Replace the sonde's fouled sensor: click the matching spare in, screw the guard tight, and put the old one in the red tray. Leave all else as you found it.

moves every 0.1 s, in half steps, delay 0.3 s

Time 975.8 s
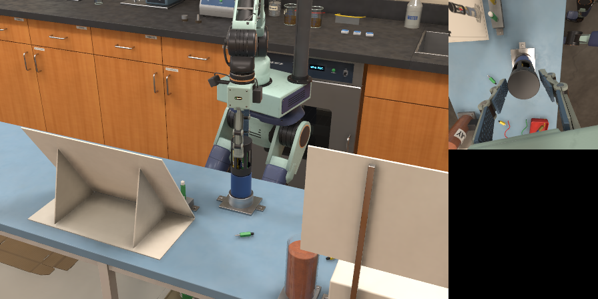C527 R509668582501600500514500599068e519567664

R500500500500400500500
R500500500500396500500
R500500500500394500500
R500500500500394500500
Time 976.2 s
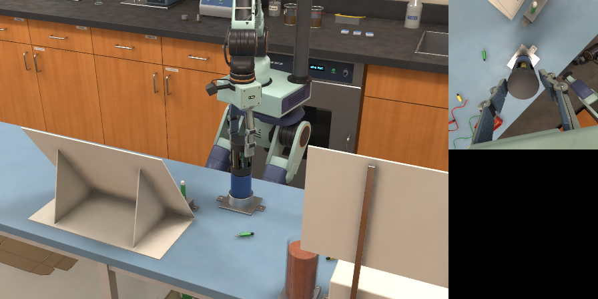C527 R509668582500600500444500583068e515567664

R500500500500392500500
R500500500500394500500
R500500500502394500500
R500500500502394500500
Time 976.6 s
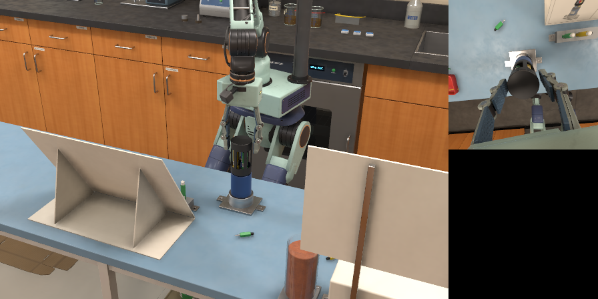C527 R510668582500600500401500516068e510567665

R500500502500394500500
R500500502500396500500
R500500500500398500500
R500502498500402500500
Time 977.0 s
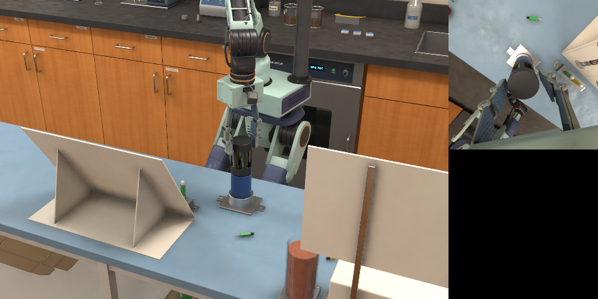C527 R510668582499600501420500440068e505568664

R500502500500404500500
R502500500500406500500e469512499
R502500500500412500500
R500500500500414500500
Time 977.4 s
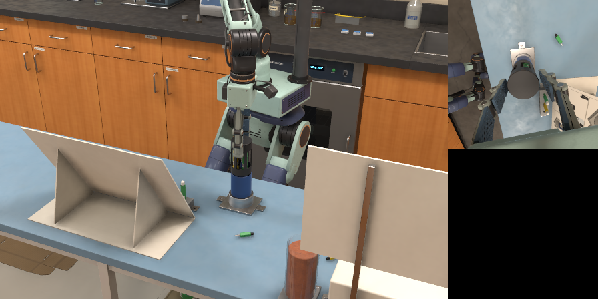C527 R510668582499600500485500401068e500569665

R500500500500420500500
R498500500500424500500
R498500500500428500500
R500500500500442500500
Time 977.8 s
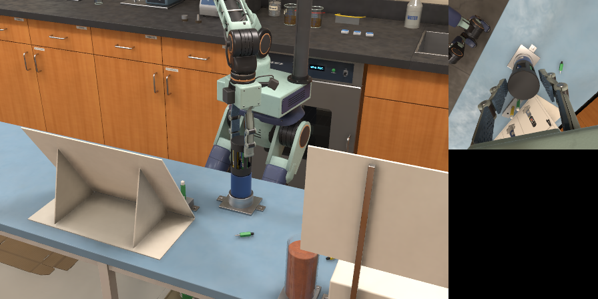C527 R510668582499600499550500413068e494572665

R500498500500470500500
R500500500500492500500
hold
R500500500500500500480
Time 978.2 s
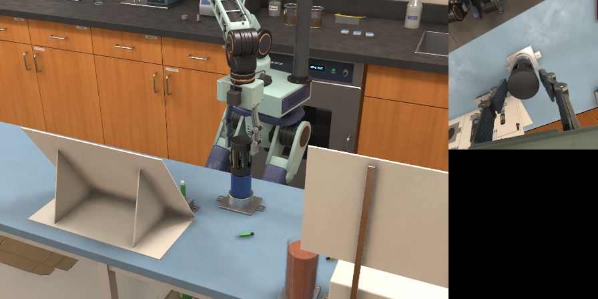C527 R510668582499600499584500446068e490574665

hold
hold
hold
hold
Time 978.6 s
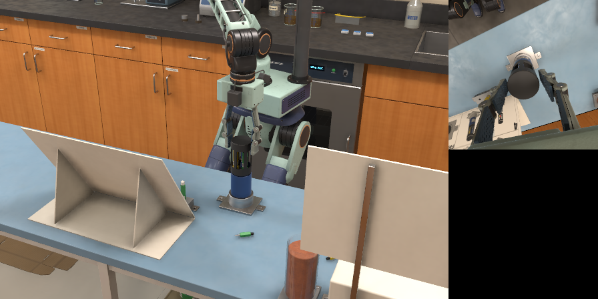C527 R510668582499600499585500447064e489574665

hold
hold
R500500500500500500490
hold
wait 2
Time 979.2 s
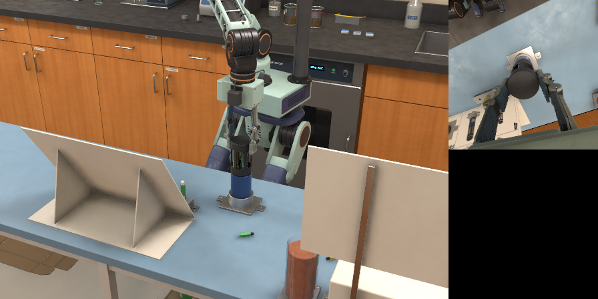C527 R510668582499600499585500447056e489574665

hold
R500500500500508500500
R500502500500530500500
R500504500500550500500
R500506500500560500500
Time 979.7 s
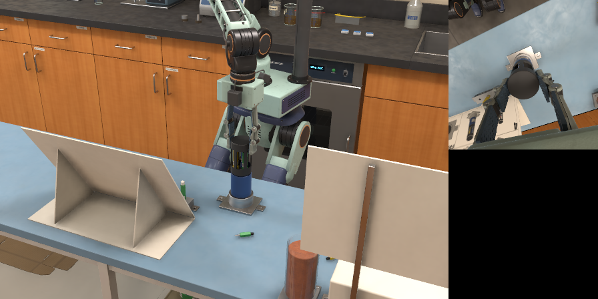C527 R510668582499600499585500447056e489574665

R500504500500566498500
R500504500500570498500
R500504500500574500500
R500504500500578500500
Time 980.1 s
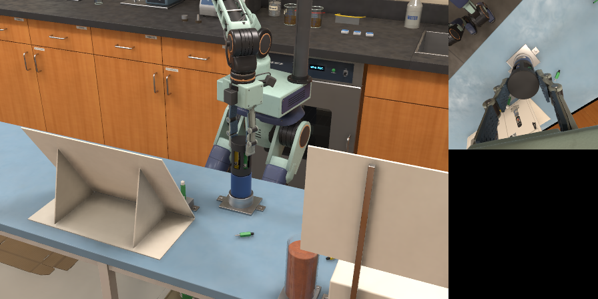C527 R510668582499600499559500419056e492572664

R500504500500580500500
R500504500500584500500
R500504500500586500500
R500504500500588500500
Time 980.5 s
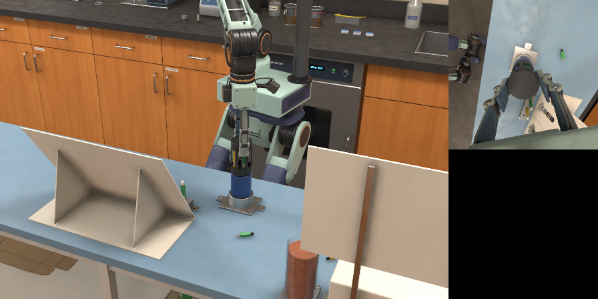C527 R510668582499600500506500400056e496571665

R500504500500590500500
R500504500500592500500
R500506500500594500500
R500504500500594500500
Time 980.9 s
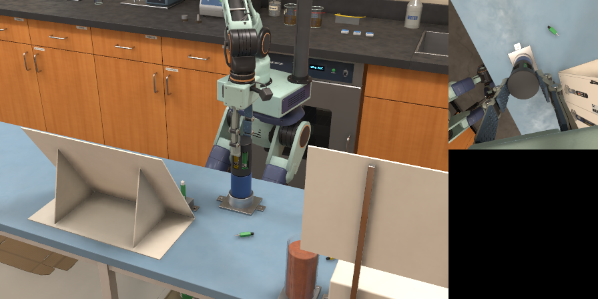C527 R510668582500600500444500417056e501569664

R500504500500594500500
R500504500500592500500
R500506500500592500500
R500504500500592500500
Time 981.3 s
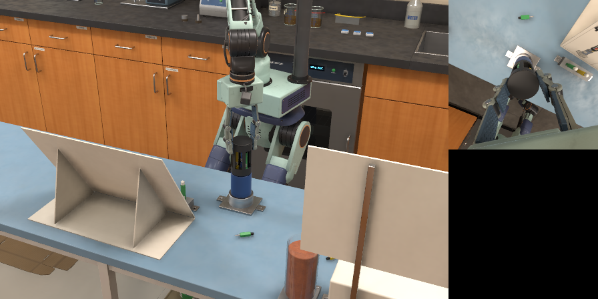C527 R510668582500600501404500473056e506568664

R500504500500594500500
R502504500500594500500
R502504500500594500500
R502504500500592500500
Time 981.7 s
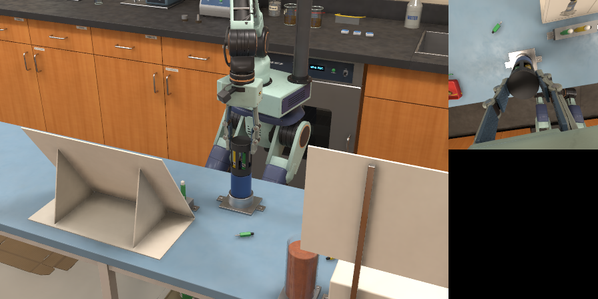C527 R510668582500600501406500534056e511567664

R502506500500590500500
R502504500500590500500
R502504500500586500500
R502506500500584500500
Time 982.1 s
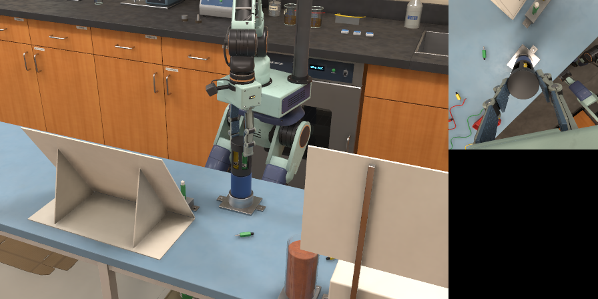C527 R509668582501600500458500591056e515567664

R502504500500580500500
R502504500500578500500
R502504500500574500500
R502506500500570500500
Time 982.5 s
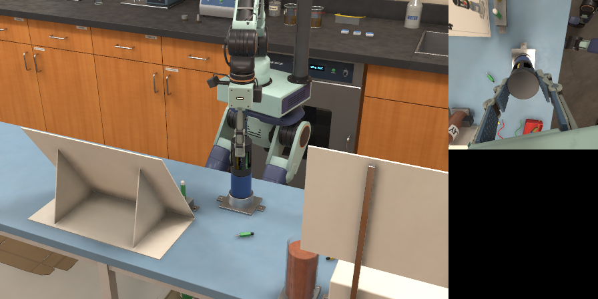C527 R509668582501600500521500598056e519567664

R502506500500568500500
R500504500500562500500
R500504500500554500500
R500504500500532500500
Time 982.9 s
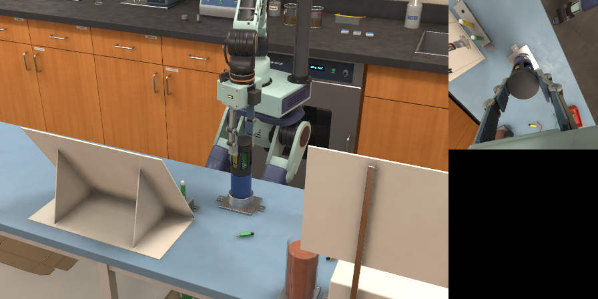C527 R509668582500600499569500572056e523567663

hold
hold
R500504500500500500515
R500504500500500500512
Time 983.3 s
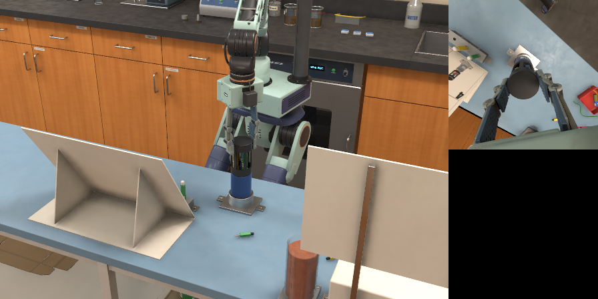C527 R509668582500600499588500547056e525567663

hold
hold
R500500500500492500500
R500500500500468500500
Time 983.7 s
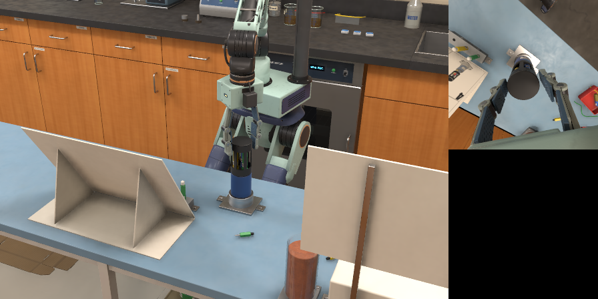C527 R509669582500600499589500547068e525567663

R500498500500446500500
R500498500500430500500
R500500500500424500500
R500502500500420500500
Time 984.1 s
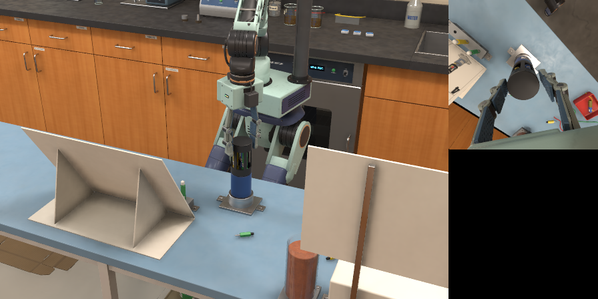C527 R509669582500600500580500560068e524567663

R500500500500416500500
R500498500500412500500
R502500500500408500500
R502500500500404500500
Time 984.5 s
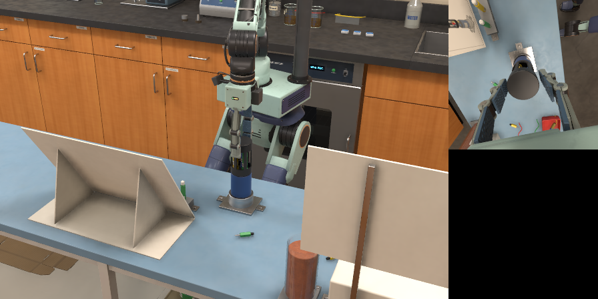C527 R509669582500600500532500595068e521567663

R500500500500400500500
R498500500500398498500
R500500500500396498500
R500502500500394500500
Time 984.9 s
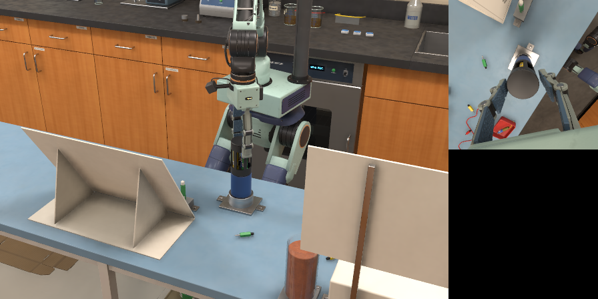C527 R510668582500600500463500593068e517566664

R500502500500396502500
R500500500500394500500
R500500500500394500500
R499500498500394500500
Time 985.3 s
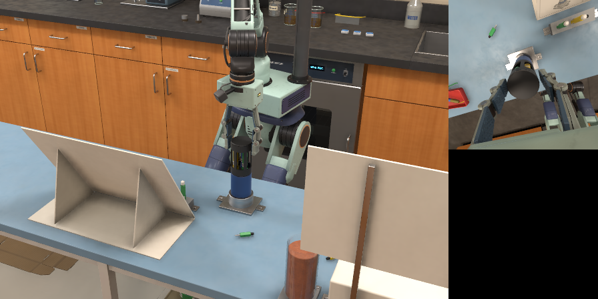C527 R510669582500600500407500538068e512567664

R500500498500394500500
R500500500500398500500
R500500502500396500500
R500500502500396500500
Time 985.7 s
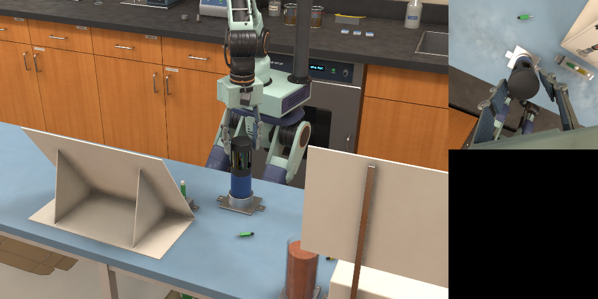C527 R510669582500600500409500458068e507568664

R500500502500400500500
R500500500500404500500
R500500498500406500500
R500500500500410500500
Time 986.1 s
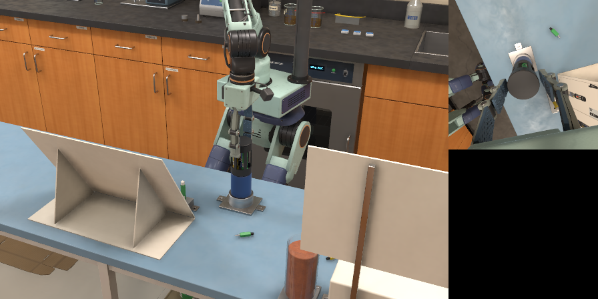C527 R510669582500600500465500406068e502569665

R500500502500416500500
R500500500500418500500
R500502498500422500500
R500502498500428500500
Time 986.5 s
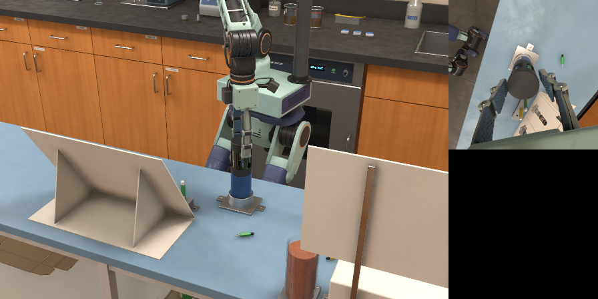C527 R510668582500600500534500406068e497571665

R500500500500440500500e478510499
R500500502500466500500
R500500500
hold
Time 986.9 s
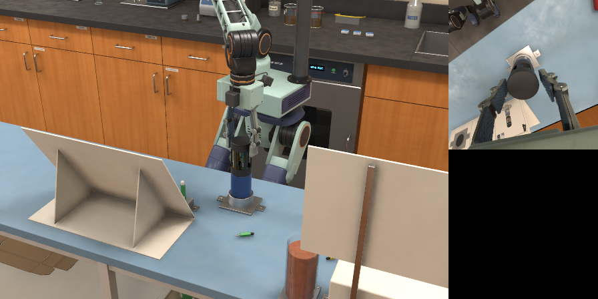C527 R510669582500600500579500439068e492573664

R500500500500500500480
hold
hold
hold
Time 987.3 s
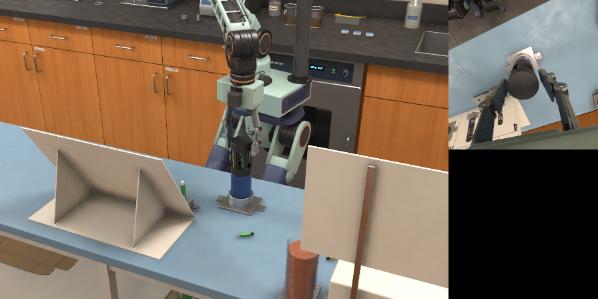C527 R510669582500600500585500447068e490574664

hold
hold
hold
hold
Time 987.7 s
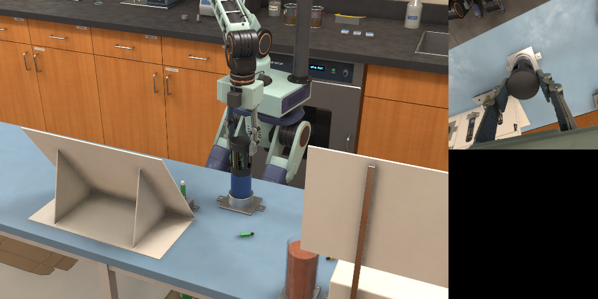C527 R510669582500600500585500447056e490574664

R500500500500508500500
R500502500500530500500
R500502500500556500500
R500504500500576500500
R500504500500586500500
R500504500500592500500
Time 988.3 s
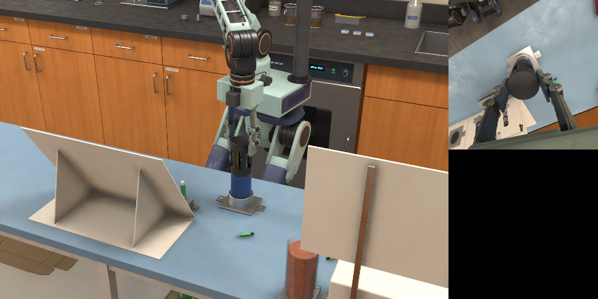C527 R510669582500600500576500435056e491573664

R500504500500590500500
R500504500500590500500
R500504500500590500500
R500504500500592500500
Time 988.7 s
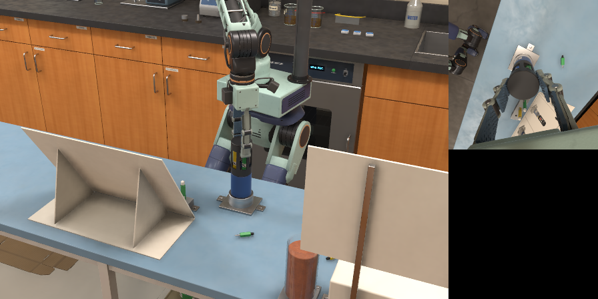C527 R510669582500600500519500402056e496571664

R500504500500592500500
R500504500500592500500
R500504500500590500500
R500504500502590500500
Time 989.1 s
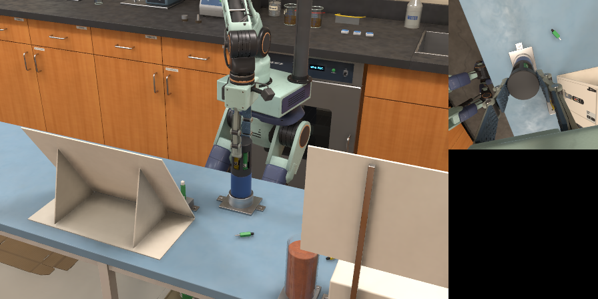C527 R510669582500600500452500412056e501569664

R500504500502592500500
R500504500500592500500
R500506500500590500500
R500504500500592500500
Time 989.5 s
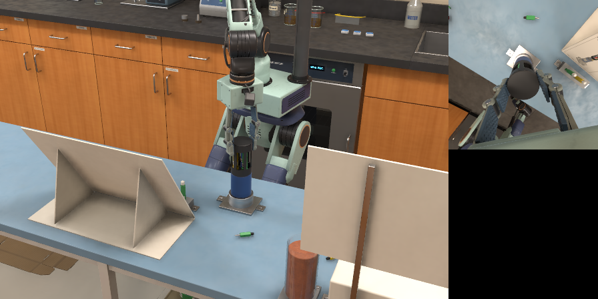C527 R510669582500600500411500455056e506568664

R500504500500592500500
R500504500500592500500
R502504500500592500500
R502504500500592500500
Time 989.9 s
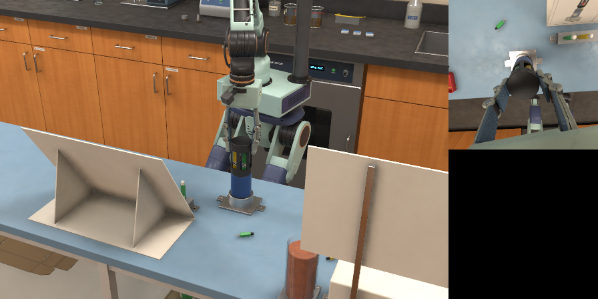C527 R510669582500600500405500531056e511567664

R502504500500590500500
R502506500500584500500
R502504500500574500500
R502504500500564500500
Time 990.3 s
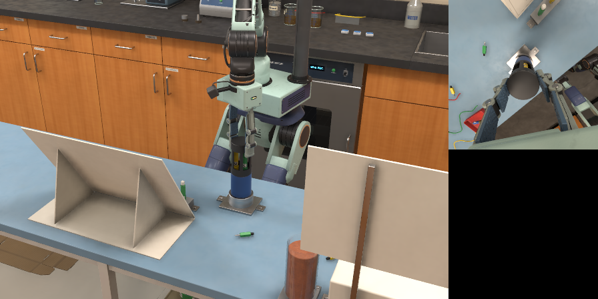C527 R509669582500600500448500586056e515567664

R502506500500554500500
R502504500500544500500
R502504500500536500500
R502506500500530500500
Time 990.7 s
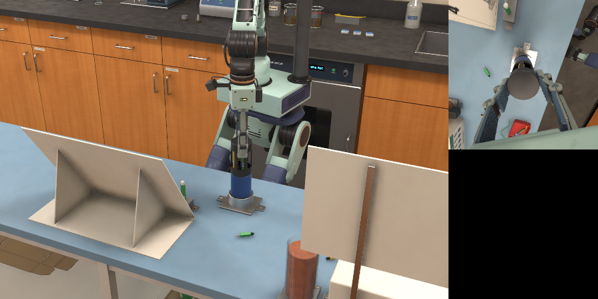C527 R509669582500600500500500600056e519567663

R502506500500528500500
R502504500500528500500
R502504500500528500500
R500506500500528500500
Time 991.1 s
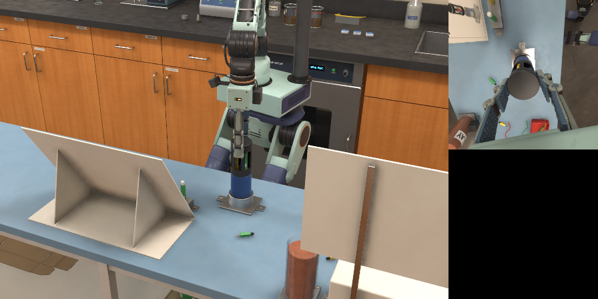C527 R509669582500600500526500597056e521567663

R500506500500528500500
R502504500500528500500
R500504500500530500500
R498504501500530500500
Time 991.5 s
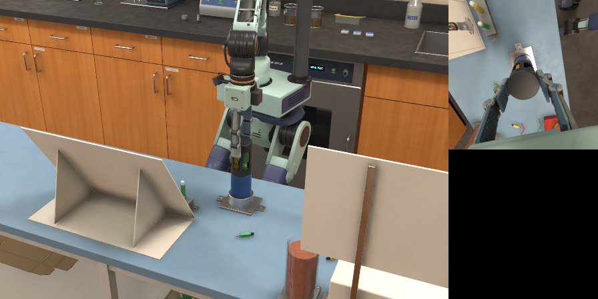C527 R509669582500600500545500589056e522567663

R500504502500524500500
R500504500500516500500
R500504500500514500500
R502504499500514500500
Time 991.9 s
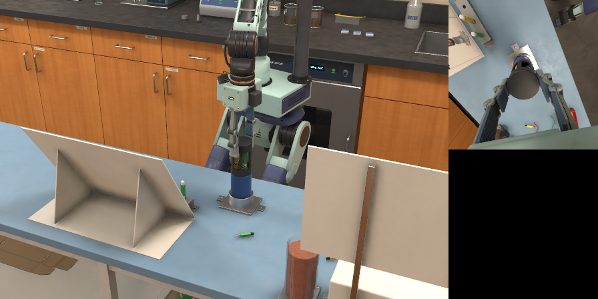C527 R509669582500600499562500579056e523567663

R502504499500514500500
R502504499500514500500
R502504499500514500500
R500504500500514500500
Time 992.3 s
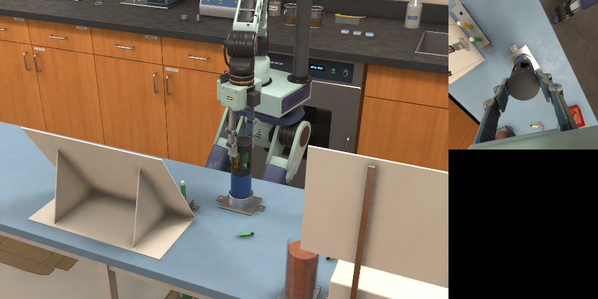C527 R509669582501600500567500574056e524567663

R500504500500514500500
R500504500500514500500
R500504502500512500500
R498504501500512500500
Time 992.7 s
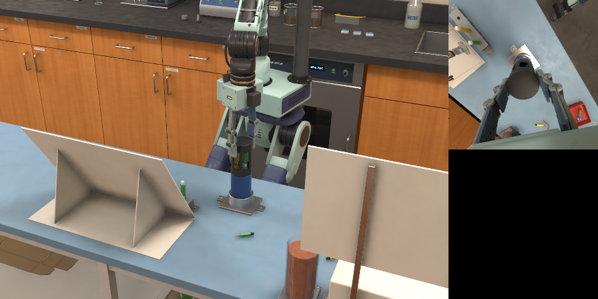C527 R510669582500600499573500569057e524567663

R497504503500518498500
R497504503500526500500
R500504502502528500500
R500504500502530500500
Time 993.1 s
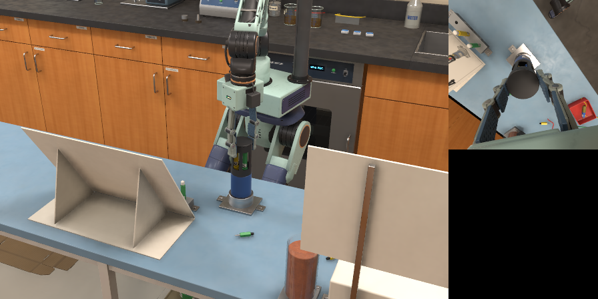C527 R510669582500600499578500563057e525567663

R500504500500530500500
R500504500500528500500
R500504502500530500500
R500502500500532500500
